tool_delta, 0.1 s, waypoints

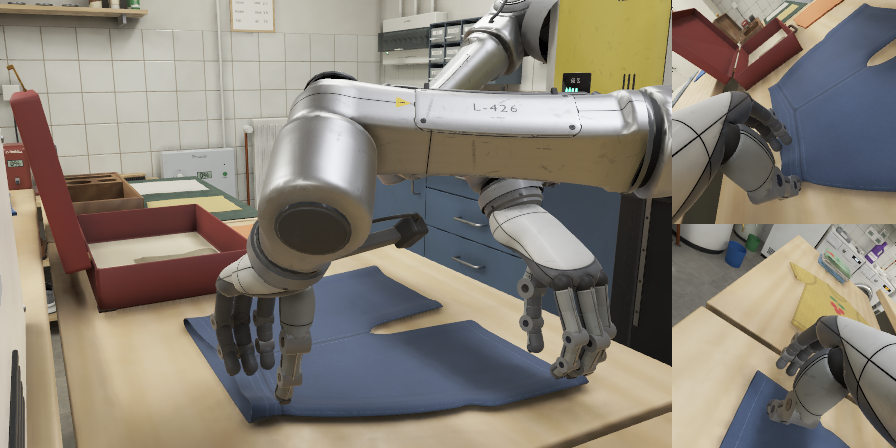R 222 269 574, 0 100 0, 41 0 -91, 41, tips 14 22 134, 25 79 135, 6 79 135, -11 80 131. L -61 268 530, -4 100 8, 52 9 -85, 41, tips 14 -22 134, 25 -79 135, 6 -80 135, -11 -80 131. Base. Camera 311, 0 23 97, 100 1 0

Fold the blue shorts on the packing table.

R500500513500500500499t500500501i500500500r500500500 L499501509500500500499t500500501i500500500m500500500r500500500 B501500500
